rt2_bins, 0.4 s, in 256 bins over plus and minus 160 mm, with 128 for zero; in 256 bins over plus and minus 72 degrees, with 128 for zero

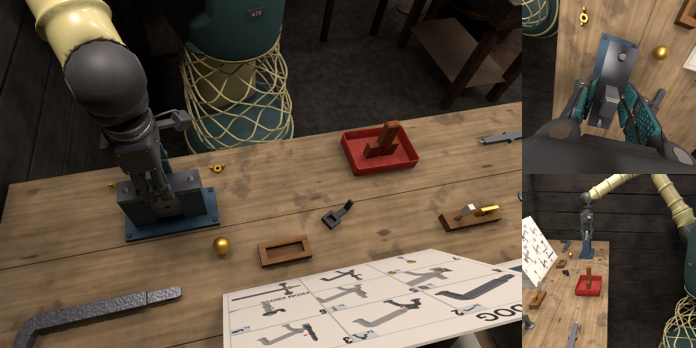R 708 -434 132, 0 0 -100, 97 -23 0, 42. Base. Camera 1058 -406 629, -48 25 -84, 43 90 1

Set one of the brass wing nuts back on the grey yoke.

0 128 128 129 128 128 128 105 128 128 128
